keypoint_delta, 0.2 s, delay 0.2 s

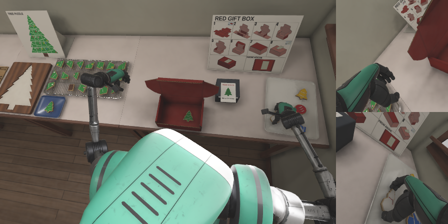R 449 945 340, 4 100 -2, 41 0 91, 66, tips 15 4 125, 23 85 126, 6 86 126, -10 40 66, -22 39 59. L -323 786 483, 0 100 0, -47 1 -88, 36, tips 15 -22 124, 21 -72 126, 4 -72 125, -12 -73 121, -27 -75 109. Base. Camera 1764, -11 92 38, 99 12 0

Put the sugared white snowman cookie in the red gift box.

R500501500506499513494500486t500508500i500499500m500496499r500500497l501500497 L500500500498500496502500504t500500500i500500500m500500500r500501500l500500500 B500500500
